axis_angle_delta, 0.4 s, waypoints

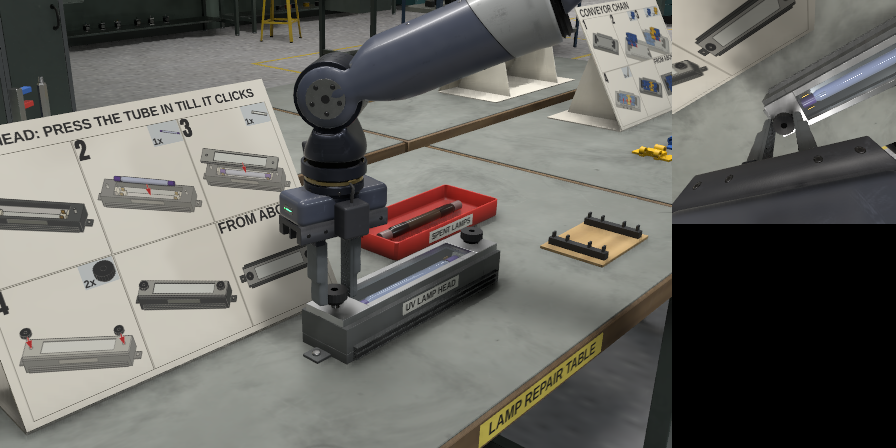R 605 -77 926, 0 0 -100, -80 -60 0, 28. Base. Camera 548 700 1316, 7 -93 -37, -100 -7 0

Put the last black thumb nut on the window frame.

position: 0.1 0.0 -0.3; rotation: 0.18 -0.57 -0.80 0.2; gripper: 0.0
base: 0.0 0.0 0.0
